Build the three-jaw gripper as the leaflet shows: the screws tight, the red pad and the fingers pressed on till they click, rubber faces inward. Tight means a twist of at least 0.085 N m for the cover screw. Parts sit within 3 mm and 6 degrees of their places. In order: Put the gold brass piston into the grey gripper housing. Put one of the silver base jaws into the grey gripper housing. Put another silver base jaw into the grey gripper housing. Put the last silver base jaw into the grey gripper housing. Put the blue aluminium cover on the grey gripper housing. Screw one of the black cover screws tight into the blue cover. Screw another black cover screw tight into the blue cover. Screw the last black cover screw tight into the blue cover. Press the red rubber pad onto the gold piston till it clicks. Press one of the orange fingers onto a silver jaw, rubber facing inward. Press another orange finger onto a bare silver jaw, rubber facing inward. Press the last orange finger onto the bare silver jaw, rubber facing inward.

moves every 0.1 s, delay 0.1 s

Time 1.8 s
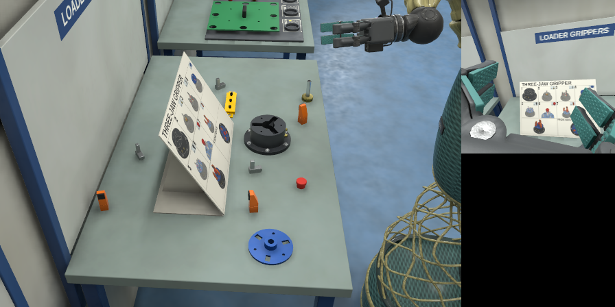C539 R559624513401507491494539592112e636570625

hold
R501504505501499499500
R501511514503497497500
R502520526506494494500
R502527535508493491500
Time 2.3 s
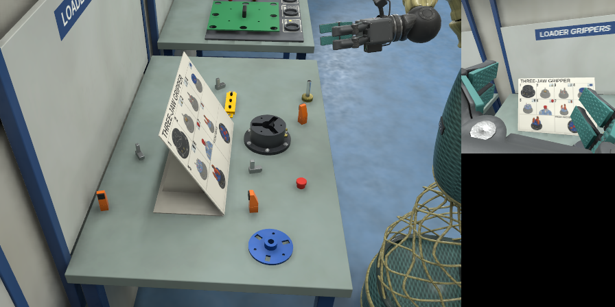C539 R559627517401510488493536593112e637571629

R503531539509492490500
R503533540510491490500
R503532541510491490500
R503532541509491489500e528522547
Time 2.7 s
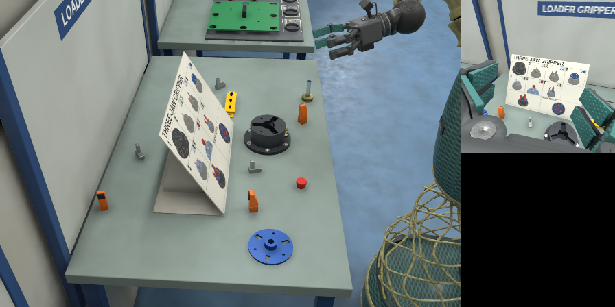C539 R560641534406526479485523596112e643580651

R504532540509491489500
R504532540510491489500
R503533541510491488500
R503532541509492488500
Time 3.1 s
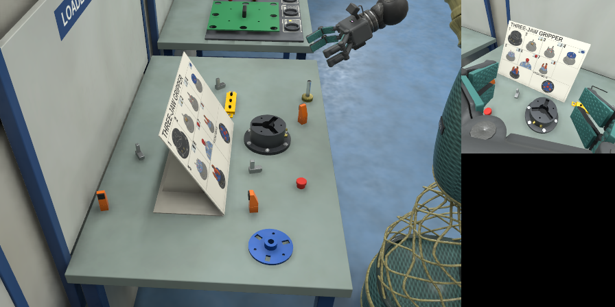C539 R561656552415544471474512596112e655590671

R503532541509492488500
R504532540510492487500
R504532541510492486500
R504532541510491486500
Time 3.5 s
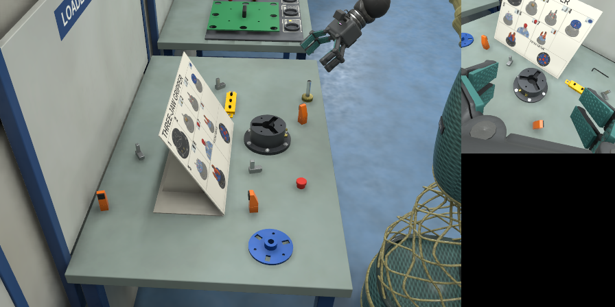C539 R562670571428563469463504593112e668596681

R503533541510491486500e511515514
R503533541510492486500
R503533542510492485500
R504533542510492485500
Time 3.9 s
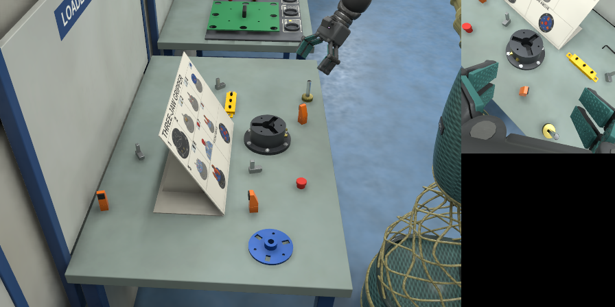C539 R564684589447579470452500588112e675602688

R504533541510492486500
R504532540510492486500
R503529532508494488500
R502526520506496493500
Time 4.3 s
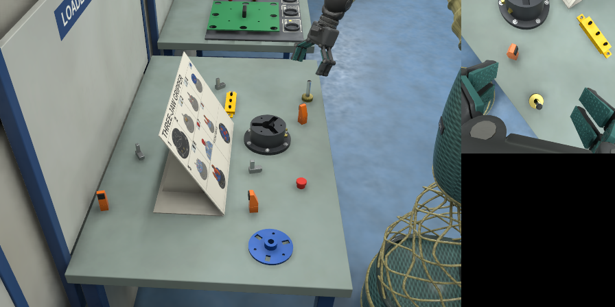C539 R565699607468592476441500581112e674612694

R501517509504498497500
R500507502
hold
hold
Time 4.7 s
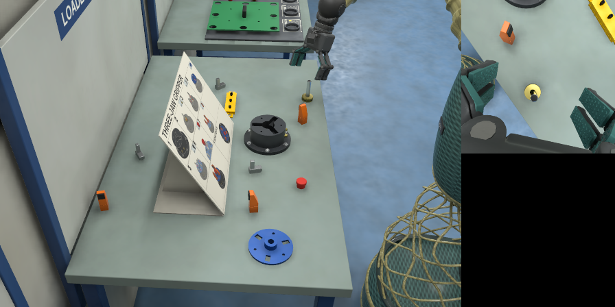C539 R565705611472594479439500579112e671614695

R501501500500500499460
R502507502500501499460
R502514504500501500460
R502518503501500500460
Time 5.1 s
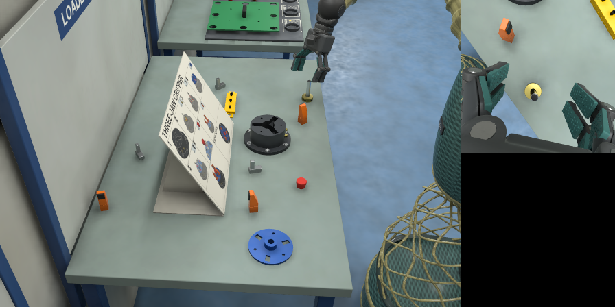C539 R566707612473594479440500580080e671614695

R501519501501500500460
R500518499500500500474
R500516500
R500510500
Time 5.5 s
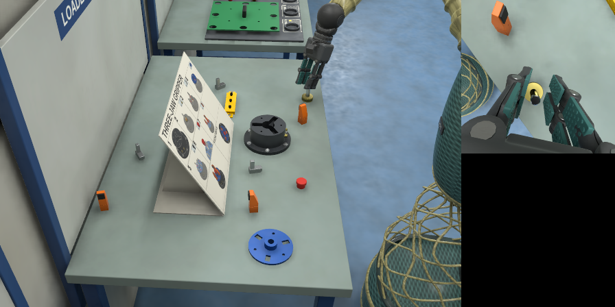C539 R566715612473594480440500580030e668616695

hold
hold
R501499500500500500470
hold
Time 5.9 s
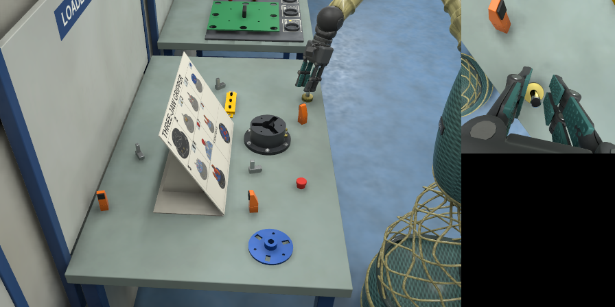C539 R566717612473594480440500580027e667617695

hold
hold
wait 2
R499488499
R499477498
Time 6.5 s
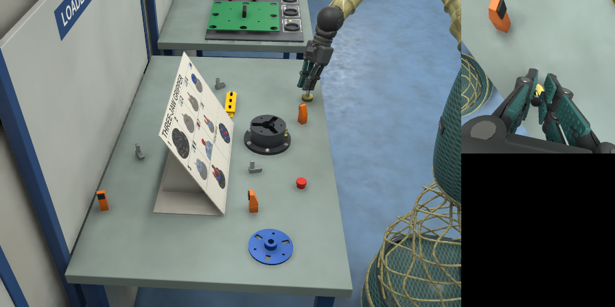C539 R566717612473594479440500580013e668617695

R497471494
R494471490
R488471482500501500500
R483473474500502500500
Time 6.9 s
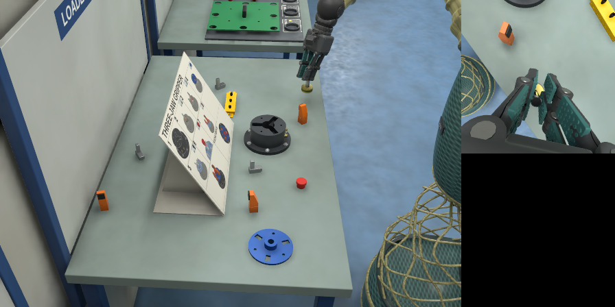C539 R564704609473594479440500580013e669613694

R477477465501502500500
R473482458500502500500
R471486456500503500500
R471488456500503501500
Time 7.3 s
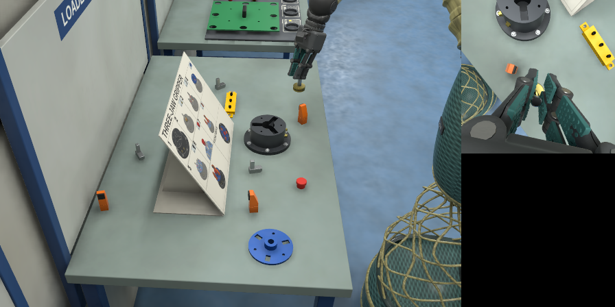C539 R554695593473594481443500582013e656602682

R470490455500503501500
R470493455499503501500
R470498455499503501500
R470501455
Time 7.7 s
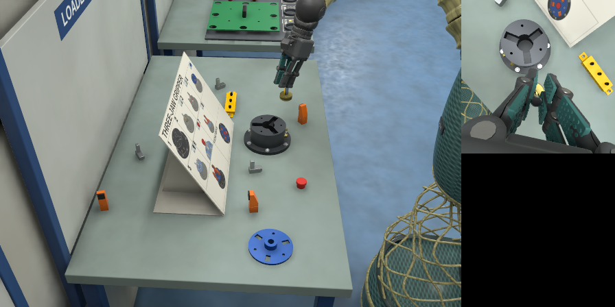C539 R541692573472594482447500585013e639593664

R470501455500502500500
R473503459500503500500e467494459
R481509471e475497468
R489514484
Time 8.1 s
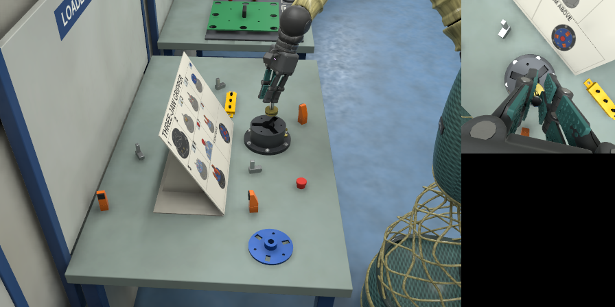C539 R529694554472595483450500586013e622590646

R495510494
hold
R501499500
R501499500500501500500
